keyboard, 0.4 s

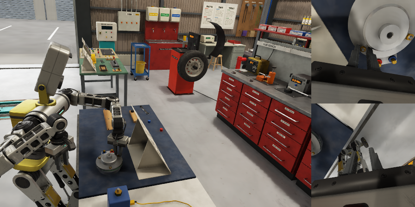R -358 654 758, 0 100 0, -39 0 -92, 29. L -169 817 1065, 0 100 0, -97 0 25, 18. Base. Camera 886, 3 41 91, 100 -6 0

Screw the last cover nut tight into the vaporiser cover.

L> x9
